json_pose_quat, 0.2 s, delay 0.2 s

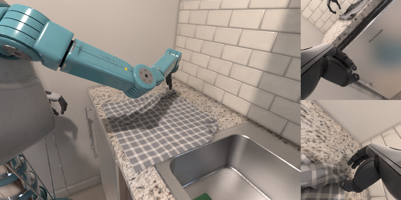R 621 -477 982, 15 -15 -98, 94 34 9, 45, tips 15 17 124, 21 77 125, 4 77 125. L 307 32 861, 12 -13 -98, -66 73 -18, 10, tips 15 -34 124, 21 -59 125, 4 -60 125. Camera -243 -619 1324, 85 25 -46, 30 -95 5
{"right": {"position": [0.621, -0.477, 0.982], "rotation": [0.105, 0.573, 0.813, -0.018], "gripper": 0.045, "thumb": [0.015, 0.017, 0.124], "index": [0.021, 0.077, 0.125], "middle": [0.004, 0.077, 0.125]}, "left": {"position": [0.307, 0.032, 0.861], "rotation": [0.031, -0.357, 0.930, -0.083], "gripper": 0.010, "thumb": [0.015, -0.034, 0.124], "index": [0.021, -0.059, 0.125], "middle": [0.004, -0.060, 0.125]}}

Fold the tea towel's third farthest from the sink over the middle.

{"right": {"position": [0.628, -0.479, 0.970], "rotation": [0.150, 0.466, 0.871, -0.038], "gripper": 0.048, "thumb": [0.015, 0.015, 0.124], "index": [0.021, 0.078, 0.125], "middle": [0.005, 0.078, 0.125]}, "left": {"position": [0.307, 0.032, 0.860]}}
